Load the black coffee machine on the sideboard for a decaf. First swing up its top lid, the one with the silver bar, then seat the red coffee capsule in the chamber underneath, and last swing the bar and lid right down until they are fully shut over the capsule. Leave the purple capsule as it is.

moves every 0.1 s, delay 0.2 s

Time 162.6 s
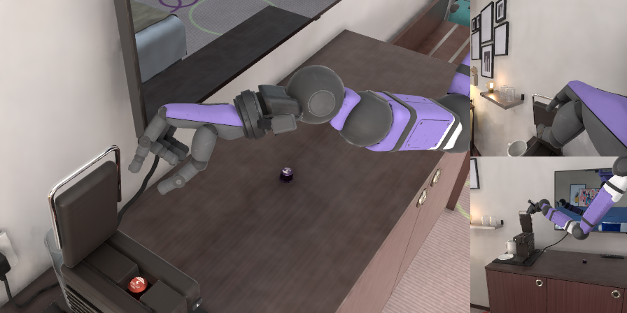C542 R472615372442564450419454536013t515525622i515570623m507536587r492531579l482532570e590634420

R474499512493506502500
R480509503497503501500
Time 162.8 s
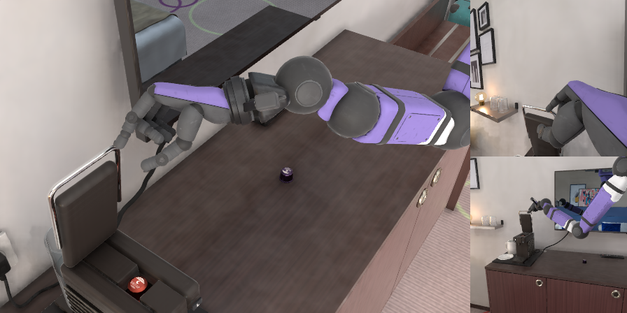C542 R466611378436557448423456546013t515525622i515570623m507536587r492531579l482532570e588633421

R485512496499501500500
R488513496
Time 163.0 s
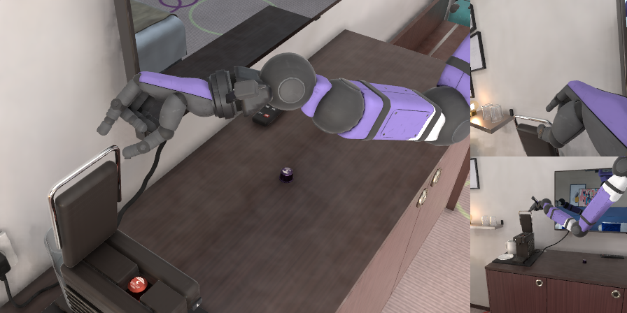C542 R462610381434553447425458551013t515525622i515570623m507536587r492531579l482532570e585631422

R493508496
hold
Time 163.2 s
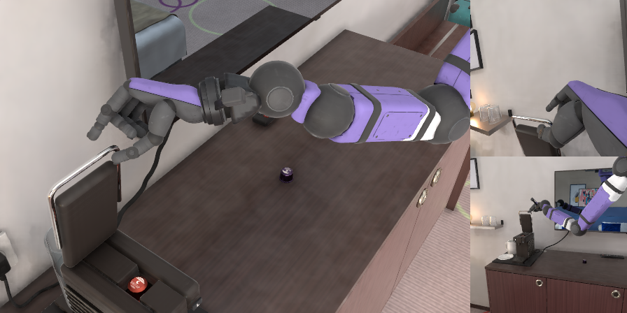C542 R457613381433553448426458553013t515525622i515570623m507536587r492531579l482532570e583630421

hold
hold
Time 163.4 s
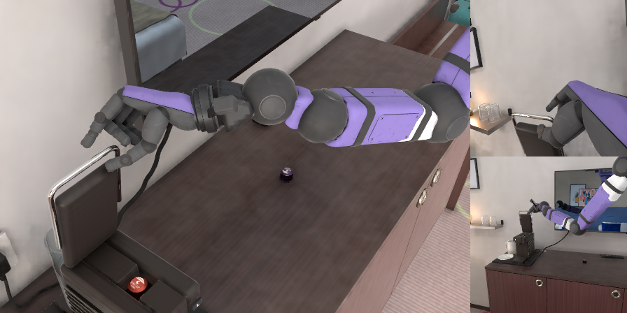C542 R456614380433553448426459553013t515525622i515570623m507536587r492531579l482532570e583629421

R501500500t500505500i500498500
R501500499t500506500i501492499
R502500499i500496500
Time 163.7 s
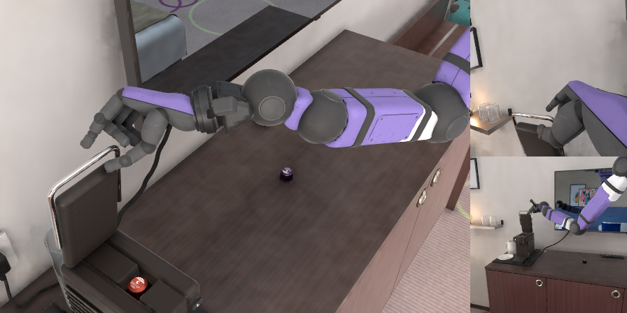C542 R456615380433553448426458553013t515525622i515570623m507536587r492531579l482532570e583629421

R503501498501500501500t500505500i500498500
R509502494503500502500i500500501
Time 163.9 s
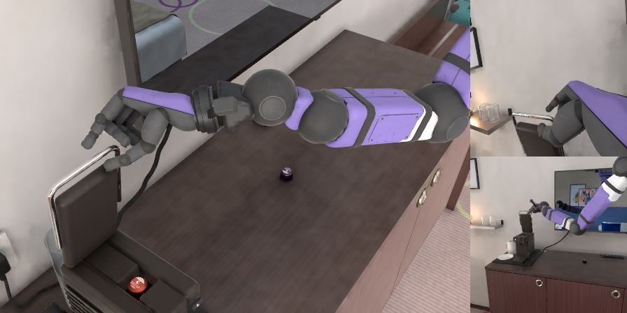C542 R456615380433553448426459553008t515529622i515567623m507536587r492531579l482532570e583630421

R516505488505500503500i500497500
R525509481508500504500t500503499r500500499
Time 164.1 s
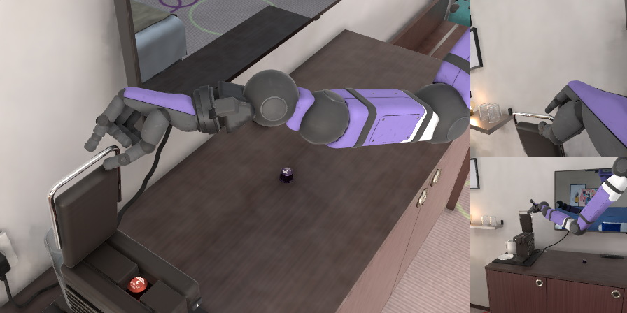C542 R456615379433553448426458553005t515531622i515565623m507536587r492531579l482532570e583630421

R532515477510500505500t501510496i501489498m500499497r500500497l501500498
R535520474511499506500t502517493i503483495m500498496r500499496l501499496
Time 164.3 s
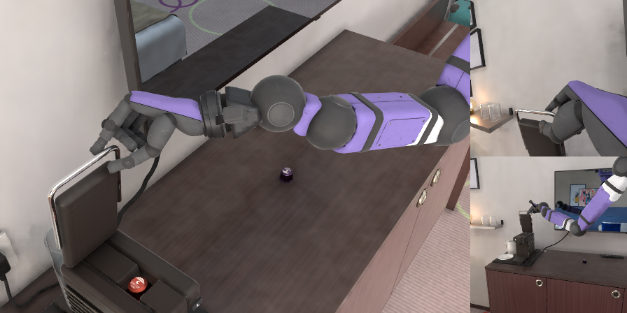C542 R459615377432553450427455552003t515533622i515565623m507536587r492531579l482532570e585631420

R534524475512499507500t500497501i500499500m500500501r499500500l500500501
R532528476512499507500i499505501
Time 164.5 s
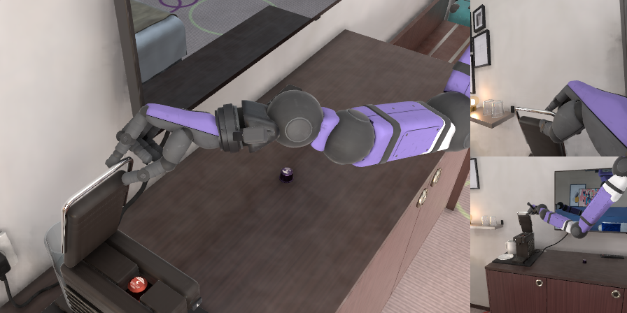C542 R465618373430554453429449548000t515537621i516562622m507536586r492531578l482532570e590633419

R530532477512499507500t499491503i499507501r500501502
R527537480512498506500t500496501
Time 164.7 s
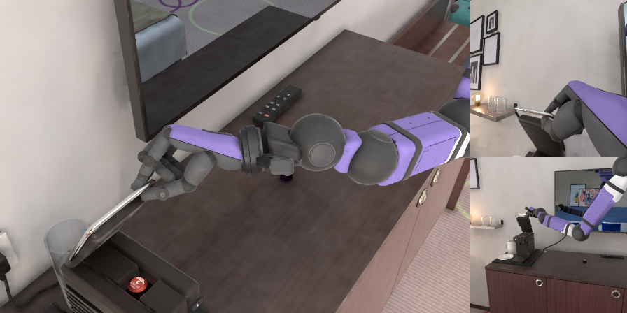C542 R472623368428554457431442543000t516540620i517557621m507535584r492530576l482532568e595636418

R524539483512498506500t500499500
R520542485512498507500t500501500
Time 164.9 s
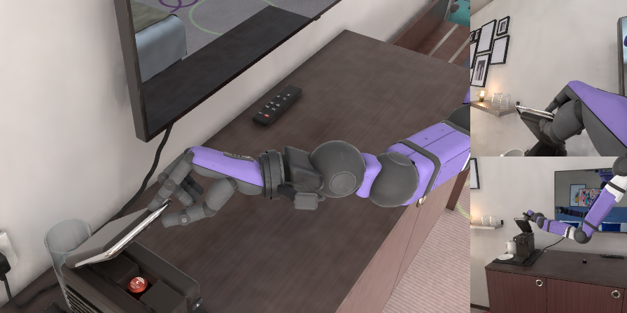C542 R478629363425554461434435537000t515534622i516562622m507536587r491531578l482532570e600638418

R517543487512497507500
R512541491510497506500i500499500
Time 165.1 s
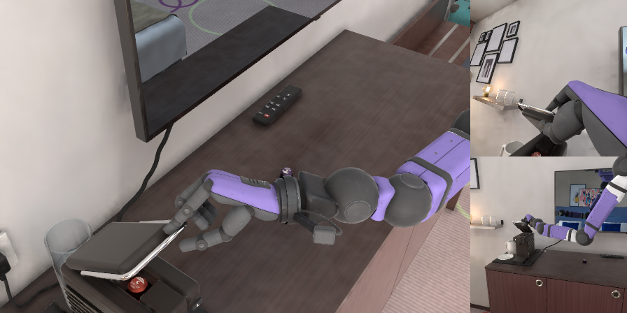C542 R482635361424554464435431532002t515533622i516564622m507536587r491531579l482532570e604639418

R508536494509498504500
R505528495507498503500i500498500
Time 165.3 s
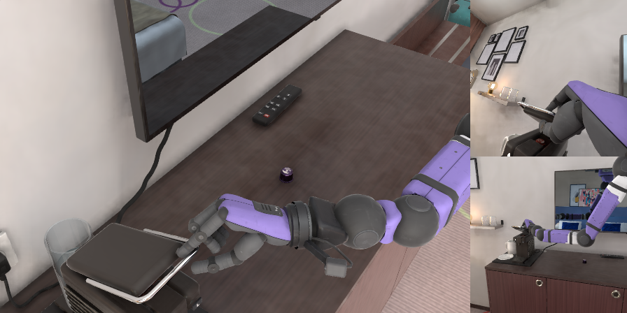C542 R486645357422553468439424523002t515533622i516564622m507536587r492531579l482532570e606640419

R503523497506498503500
R501519499504498503500i500498500
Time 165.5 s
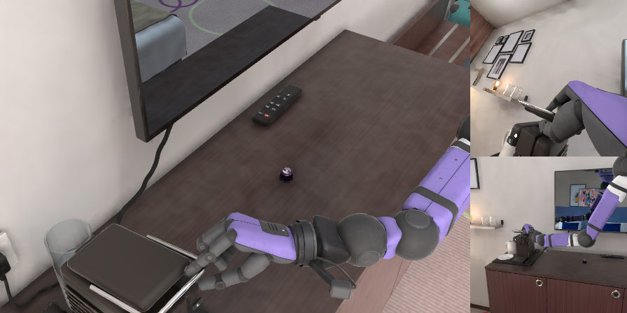C542 R488651357420552470441422519001t515534622i516564622m507536587r492531579l482532570e607640419

R501515500503499502500
R500509500
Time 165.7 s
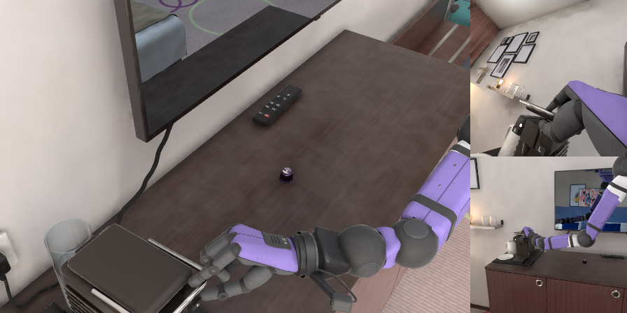C542 R489658356420552471443419513001t515534622i516563622m507536587r492531579l482532570e607640418

R501505500501500500500
hold
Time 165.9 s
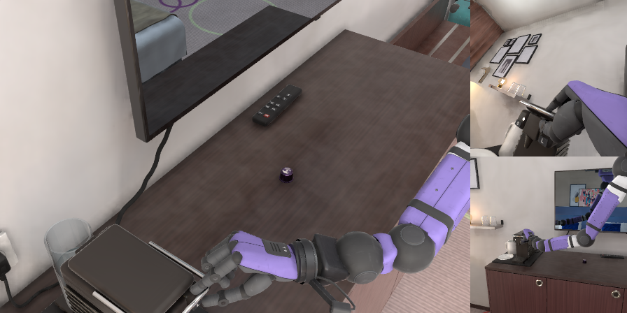C542 R489661356419551472444418511001t515534622i516563622m507536587r492531579l482532570e606640418

Ri500496500
hold
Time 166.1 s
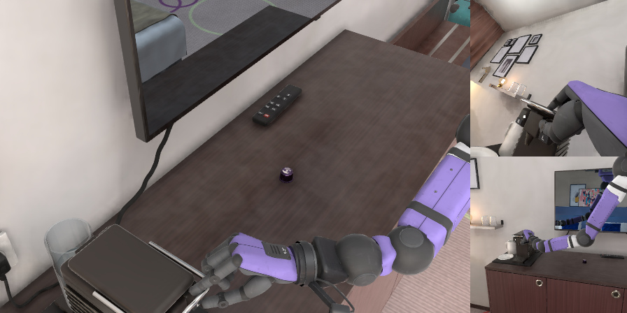C542 R489662356419551472445417511002t515534622i515564622m507536587r492531579l482532570e606640418

R500500500t500490500i500506501
R500497500499500499500t500482500i500516500
R500495500t500481500i500522500
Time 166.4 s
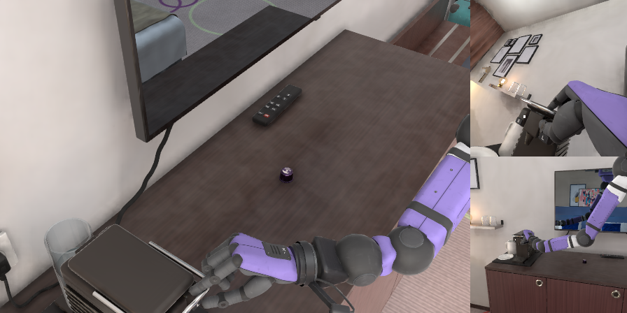C542 R489662356419551472445417510002t515533622i515564623m507536587r492531579l482532570e606640418

R500493500499501499500i500514500
R504492500i500504500
